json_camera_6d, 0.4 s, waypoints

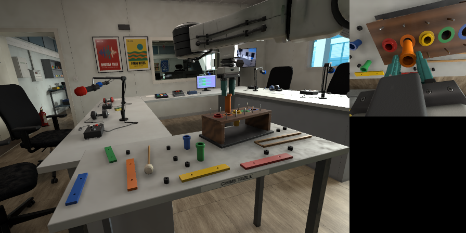R 256 -112 813, 7 97 25, 90 -16 41, 35. Base. Camera 340, -6 -97 -25
{"arm": {"position": [0.256, -0.112, 0.813], "rotation": [-0.433, -0.195, 0.880, 0.899, -0.164, 0.405], "gripper": 0.035}, "base": [0.000, 0.000, 0.000]}

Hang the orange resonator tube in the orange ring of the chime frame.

{"arm": {"position": [0.260, -0.074, 0.823], "rotation": [-0.432, -0.197, 0.880, 0.899, -0.164, 0.405], "gripper": 0.000}, "base": [0.000, 0.000, 0.000]}
